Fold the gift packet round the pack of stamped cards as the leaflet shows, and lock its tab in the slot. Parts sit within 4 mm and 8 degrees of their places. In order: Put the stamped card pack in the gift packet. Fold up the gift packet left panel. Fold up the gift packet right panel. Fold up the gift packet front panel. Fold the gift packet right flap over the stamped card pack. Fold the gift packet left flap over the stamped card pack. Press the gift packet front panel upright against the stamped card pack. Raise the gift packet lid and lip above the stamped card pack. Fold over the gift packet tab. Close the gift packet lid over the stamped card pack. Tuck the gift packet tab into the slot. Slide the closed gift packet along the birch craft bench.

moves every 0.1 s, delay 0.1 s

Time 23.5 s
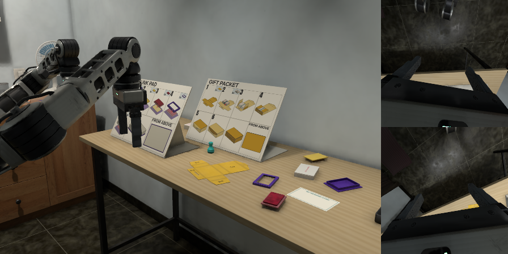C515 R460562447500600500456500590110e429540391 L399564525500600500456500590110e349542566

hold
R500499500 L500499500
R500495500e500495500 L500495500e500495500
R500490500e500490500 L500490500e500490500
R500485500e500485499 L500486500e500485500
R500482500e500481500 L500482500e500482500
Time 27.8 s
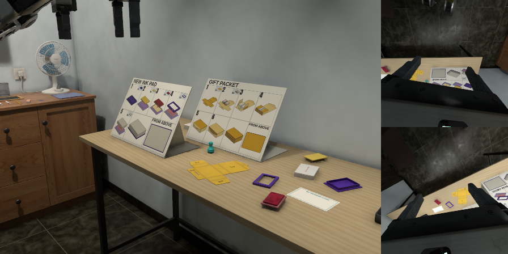C515 R461500458500600500450500586110e435478399 L394502530500600500450500586110e341480567

L499500501 B507501563
R500500501 B508501570
B509501574
R499499501 B509500577
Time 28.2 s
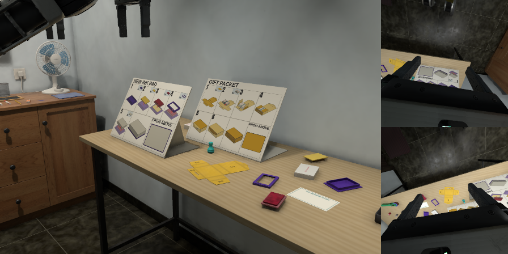C515 R460500486500600500433500575110e446478423 L379502544500600500433500575110e321480569

B508500576
B508500573
B508501567
B507501560
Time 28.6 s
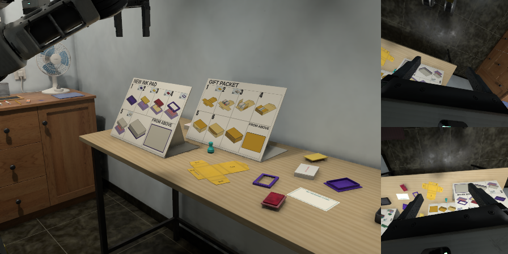C515 R452500515500600500419500559110e452477451 L361502554500600500419500558110e298480567

B505500550
B504500538
R501500498 B503500524
B502500510
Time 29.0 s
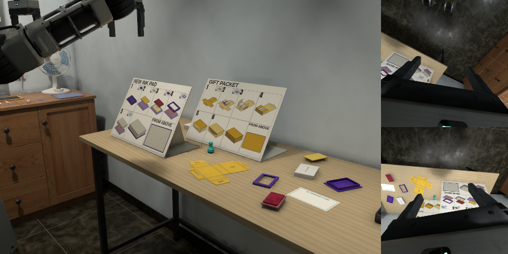C515 R446500530500600500413500549110e453477466 L351502558500600500413500548110e287480563

R502500499 L501500500 B507500502
B519500499
B534500500
R501502504 B547500500
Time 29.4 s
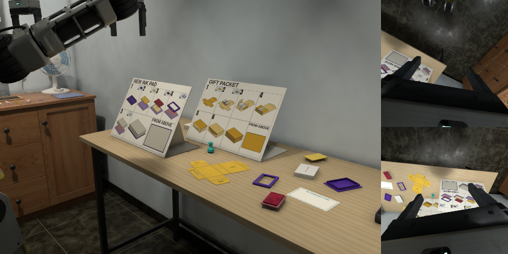C515 R449499536500600500412500548110e457478472 L354501564500600501412500548110e290480569

B556500500
L501500501 B561500500
B561500500
B557500500
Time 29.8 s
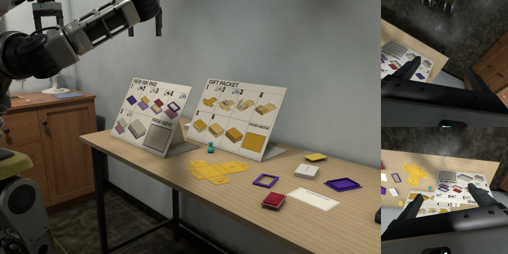C515 R462500558500600500412500548110e469478494 L366502586500600500412500548110e302480591

B550500500
B539500500
B525500500
B510500499
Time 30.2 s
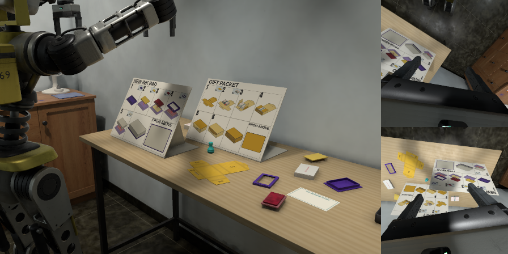C515 R470500574500600500412500548110e477478510 L375502602500600500412500548110e311480606

B501500495
B499500487
B502500477
R502501501 L502501501 B505500466
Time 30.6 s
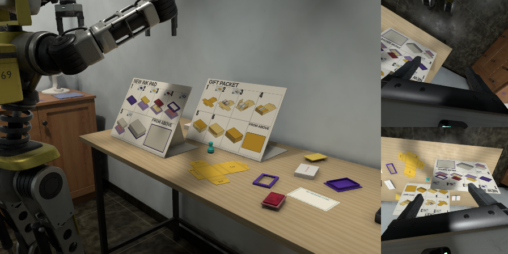C515 R472500570500600500414500551110e478478506 L378501601500600500414500551110e315480609

R502501500 B506500457
B507500449
B508500441
L501500500 B508499434
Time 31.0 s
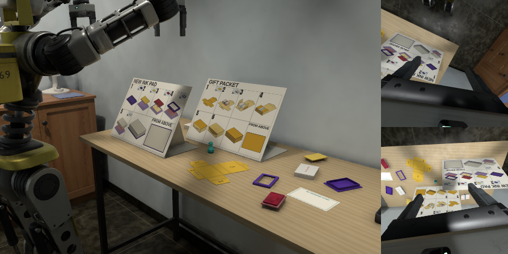C515 R483500555500600500423500563110e479478491 L394501600500600500423500563110e332480616

R501500500 B508499429
B509499425
B510500421
R500500500 B510500418
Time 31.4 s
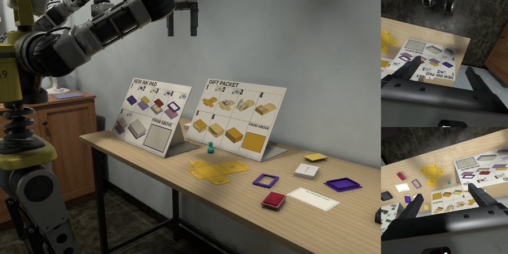C515 R494500530500600500439500579110e476478468 L418502593500600500438500579110e361480623

B510499417
B510499417
B510499419
B509499422
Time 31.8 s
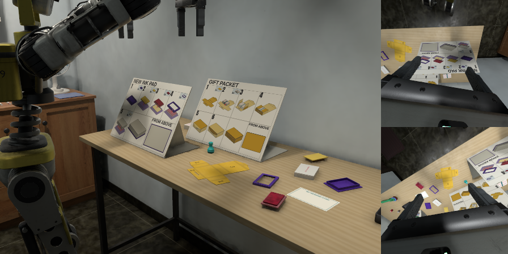C515 R500500500500600500460500591110e466478445 L441502580500600500459500591110e393480623

B509499426
B508500430
B508500436
B507500443
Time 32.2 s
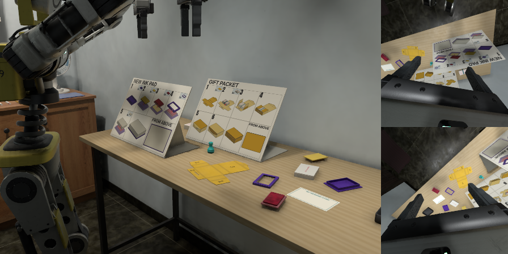C515 R498500474500600500479500598110e454478427 L457502565500600500479500598110e419480616

R500500501 B506499451
R500500501 B504499459
B503500469
L499500501 B503500479
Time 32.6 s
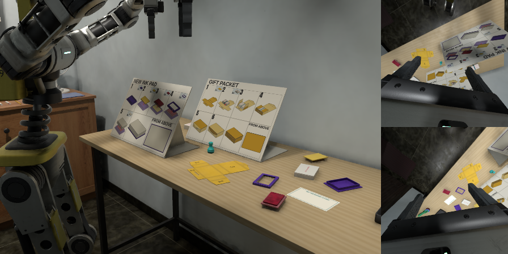C515 R495500459500600500492500600110e445478417 L466502553500600500492500600110e434480610

R500500502 B502500489
L500500502
hold
hold
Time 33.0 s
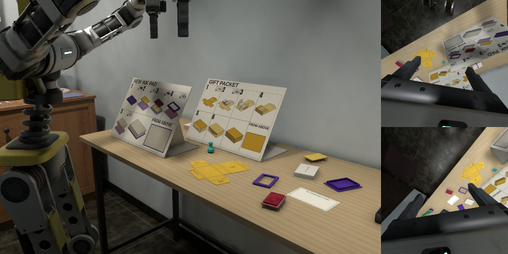C515 R494500457500600500494500600110e444478416 L467502552500600500494500600110e436480609

hold
hold
B501500500
B510500500
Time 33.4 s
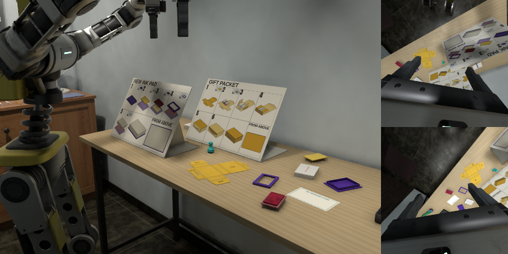C515 R494500457500600500494500600110e444478416 L467501552500600500494500600110e436480609

B525500500
B540500500
B548500500
B547500500
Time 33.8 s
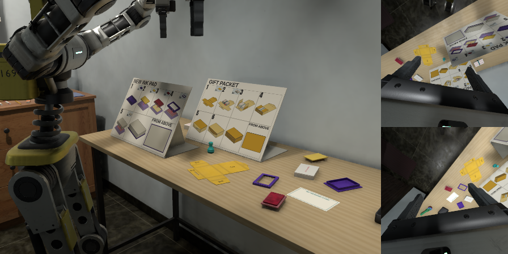C515 R506500458500600500494500600110e453478417 L478501553500600500494500600110e445480610

B538500500
B522500500
hold
hold
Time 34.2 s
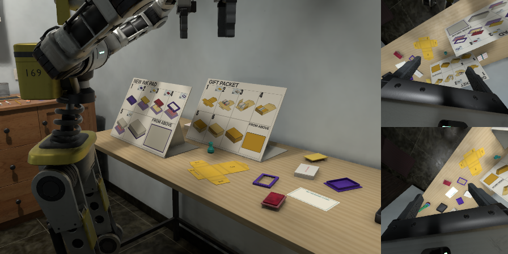C515 R520500459500600500494500600110e470478418 L493502554500600500494500600110e462480611

hold
hold
hold
hold
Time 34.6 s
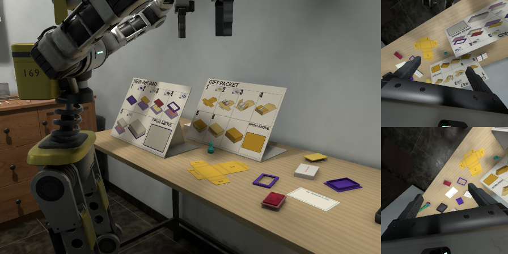C515 R519500459500600500494500600110e469478418 L492502554500600500494500600110e461480611

hold
hold
L503501503500497500500
L508501509498490500500
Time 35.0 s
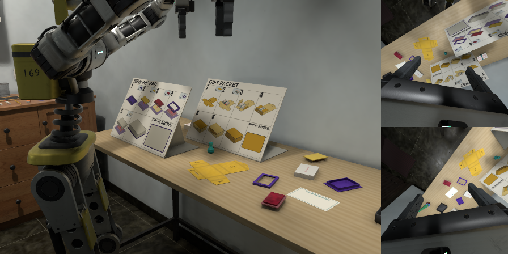C515 R519500459500600500494500600110e469478418 L492502554500600500492500600110e461480611

L514503520496480500500e489500512
L521505532495470500500e482499518
L526506545493460500500e478501523
L529509559491452501500e474504527
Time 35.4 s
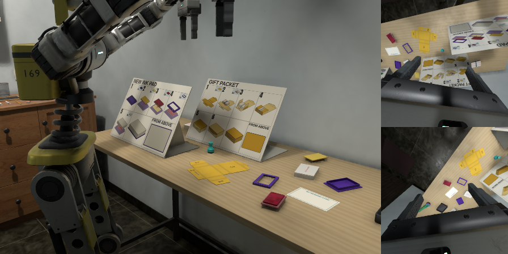C515 R519500458500600500494500600110e469478418 L500503567501600493452507588110e455480618

L529513573490446501500e469507529
L524518584489442501500e465511529
L517523591489440501500e463514528
L508529595488441502500e463517526
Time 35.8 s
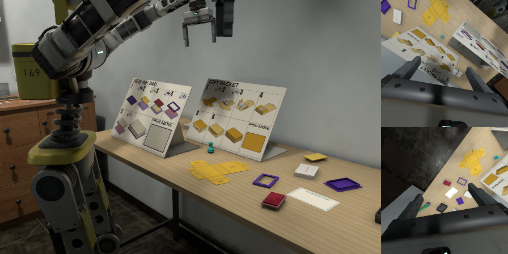C515 R519500459500600500494500600110e469478418 L510509596508598482406514532110e445483627

L499534594488443503500e464520523
L490538588489448503500e467521519
L485538576491455503500
L483535561492463503500e476518510
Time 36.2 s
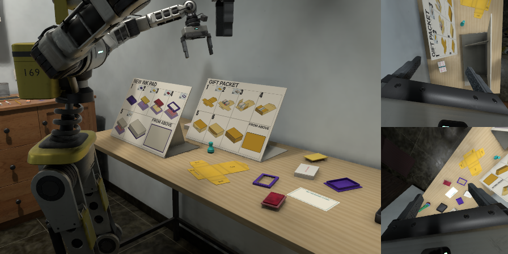C515 R519500459500600500494500600110e469478418 L508526638522595477416507447110e427493638

L484529545494472503500
L489519528496483502500
L494509513499492501500
hold
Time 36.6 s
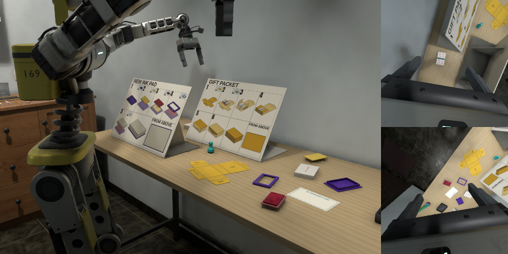C515 R519500459500600500494500600110e469478418 L503535652526594477434499425110e422498640

hold
hold
L501502499500500500475
L500511500
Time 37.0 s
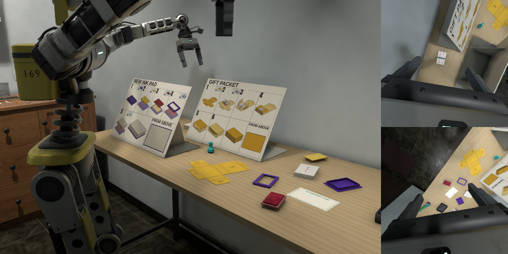C515 R519500459500600500494500600110e469478418 L503535651526594478435500424101e422498640

L500521500
L500528500
L500533500
L500536500
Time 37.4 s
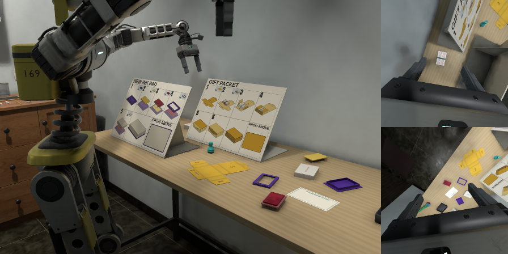C515 R519500459500600500494500600110e469478418 L503546651526594477435500424085e420502641

L500538500
L500539500e499513502
L500539500
L500539501
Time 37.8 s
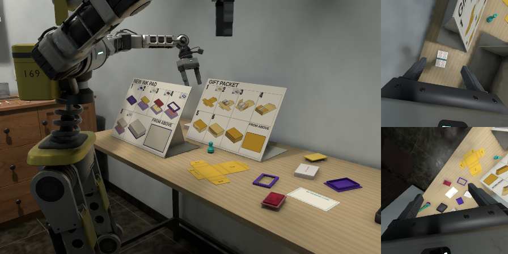C515 R519500459500600500494500600110e469478418 L503561651526594477435500424085e420505642

L500538500
L500537500500500500500
L500534500
L500530500
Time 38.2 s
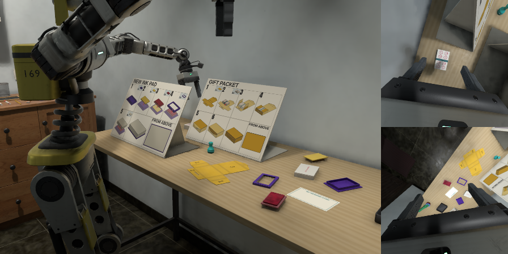C515 R519500459500600500494500600110e469478418 L503578651526594477434500424085e423509642

L500525500
L499514501
hold
L500500500
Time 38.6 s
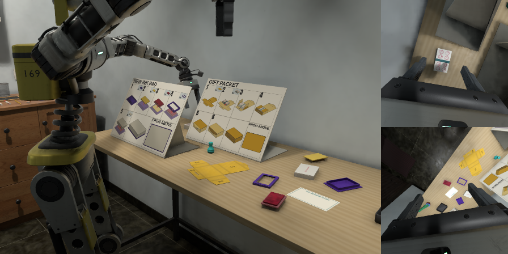C515 R519500459500600500494500600110e469478418 L503585652526594477435500424085e424510641

hold
L500501500500500500490
L500507500
L500515499
L501521499
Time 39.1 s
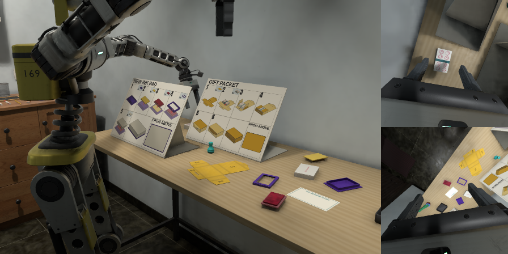C515 R519500459500600500494500600110e469478418 L503586652526594477435500424075e424510641

L501523500
L501524500
L501524500
L501522500
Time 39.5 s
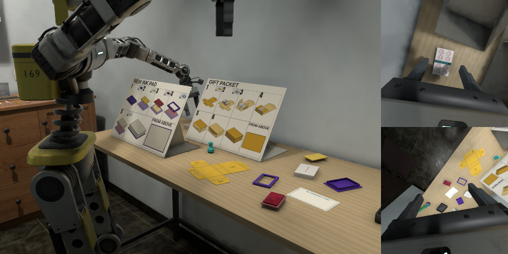C515 R519500459500600500494500600110e469478418 L503596651526594477434500424075e428513640

L501518500
L500511500
hold
hold
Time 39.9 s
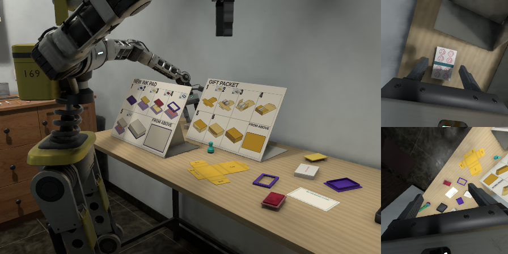C515 R519500459500600500494500600110e469478418 L503604651526594477435500424075e432516639

hold
L500501500
L500504500
L500506500
L500506500
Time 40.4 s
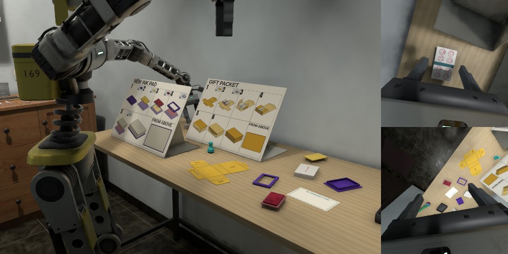C515 R519500459500600500494500600110e469478418 L503604651526594477435500424075e432516639

L500505500
L500506500
L500506500
L500506500
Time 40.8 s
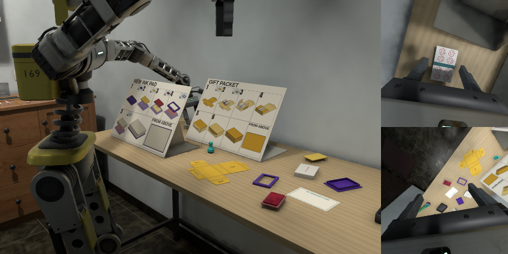C515 R519500459500600500494500600110e469478418 L503607651526594477435500424075e433517639

L499506500
L499506500
L500505500
L500506500
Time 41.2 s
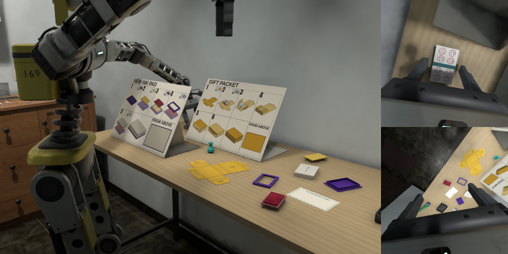C515 R519500459500600500494500600110e469478418 L503609651526594477434500424075e434518638

L500506500
L500506500
L500505500
hold
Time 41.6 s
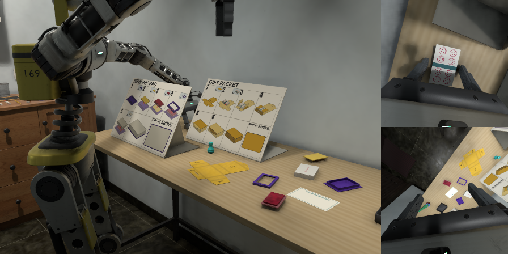C515 R519500459500600500494500600110e469478418 L503612651526594477434500424075e435520638

hold
hold
L500499500500501500496
hold
L500499501500500500496
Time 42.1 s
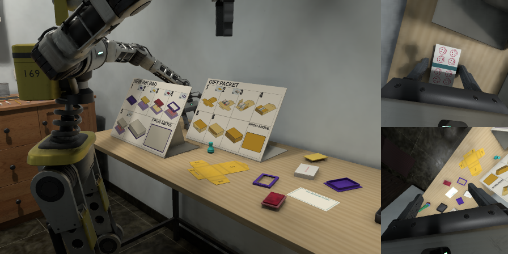C515 R519500459500600500494500600110e469478418 L503612651526594477434500425071e435520638

hold
L500500500500500500496
hold
L500500500500500500496
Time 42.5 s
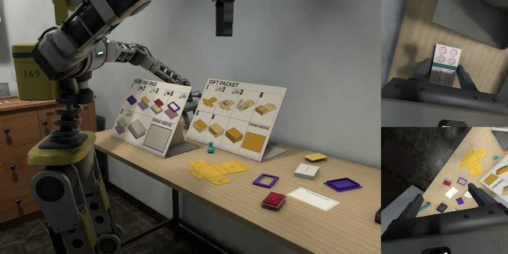C515 R519500459500600500494500600110e469478418 L503612651526594477434500425063e435520638

hold
L500500500500500500496
hold
L500500500500500500496
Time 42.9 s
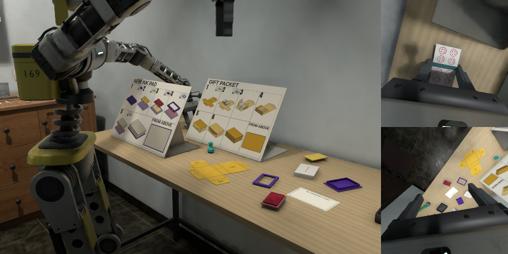C515 R519500459500600500494500600110e469478418 L503612651526594477434500425055e435520638

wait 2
L500498500
L500489500
L500478500
L500470500
L499466500
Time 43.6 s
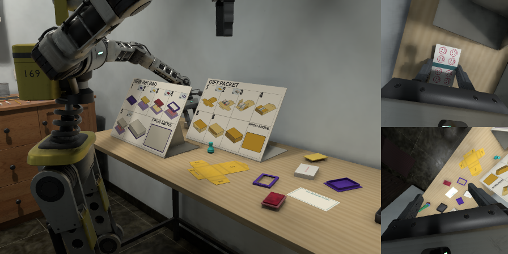C515 R519500459500600500494500600110e469478418 L503606651526594477434500425054e432516639

L500463500
L500461500
L500459500
L499458501
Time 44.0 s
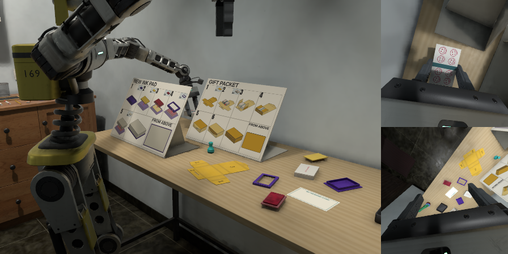C515 R519500459500600500494500600110e469478418 L503590651526594477434500425054e425512641

L500457500
L500456500
L500455500
L499455500
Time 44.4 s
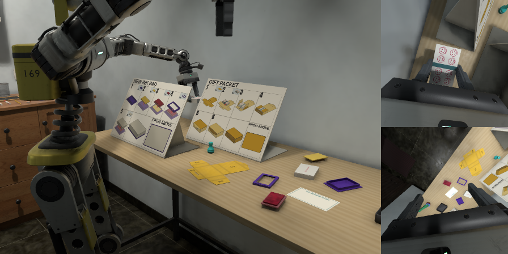C515 R519500459500600500494500600110e469478418 L503572652526594477434500425054e420509642

L500456499
L500457499e500489499
L501458500
L501460500
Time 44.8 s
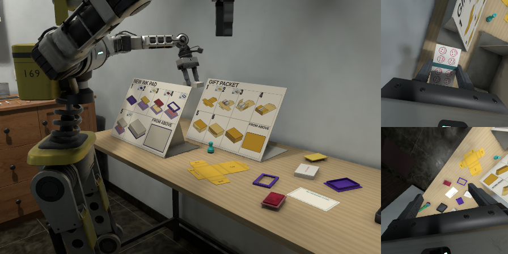C515 R519500459500600500494500600110e469477418 L503553652526594477434500425054e420505642

L500464500
L500466499
L500469499
L500473500
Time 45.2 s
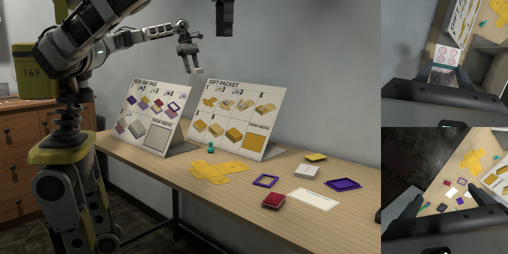C515 R519500459500600500494500600110e469478418 L503539652526594477434500425054e422503641

L500484500
hold
hold
hold
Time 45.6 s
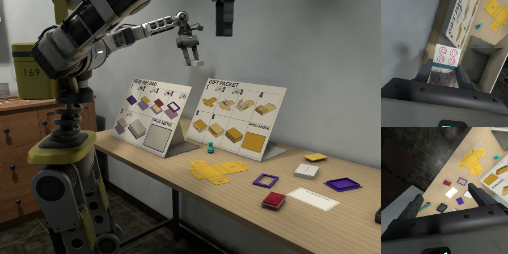C515 R519500459500600500494500600110e469478418 L503532651526594477434500425054e423501641

hold
L499500489500503500500
L498500478500505500500
L498500471500507500500
L498499469500508500500
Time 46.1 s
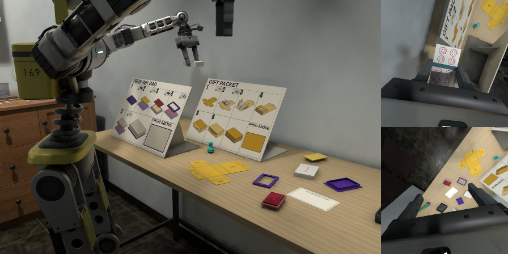C515 R519500459500600500494500600110e469478418 L502532644524594476429500429054e422502641

L498499467499508500500
L497500464499509500500
L497500462500509500500
L497500460500510500500
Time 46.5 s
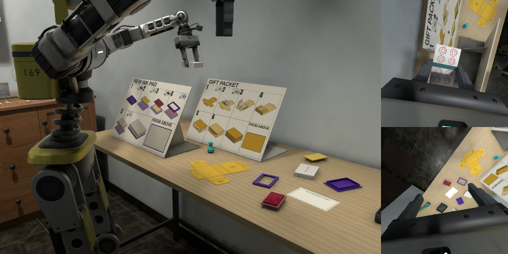C515 R519500459500600500494500600110e469478418 L501532631521594473422500437054e421502641

L497500458499510500500e502495499
L497500457499511500500
L497499456500511500500
L496500455500511500500
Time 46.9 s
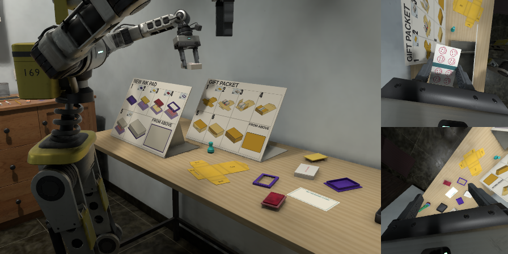C515 R519500459500600500494500600110e469477418 L500532611516594470412500452054e423500641

L496500454500511500500
L497499454499511500500
L497499454499512500500e516488493
L497499454500512500500
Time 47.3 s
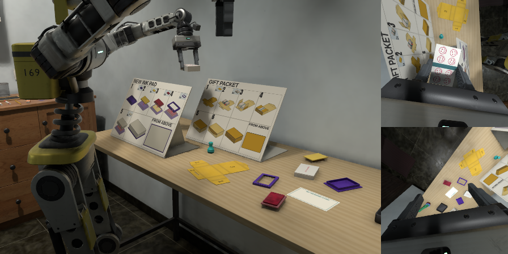C515 R519500459500600500494500600110e469478418 L498532591511594467406500467054e428497639

L496499454500511500500
L496499453499511500500
L496500454499511500500
L497500456500511500500e524486486
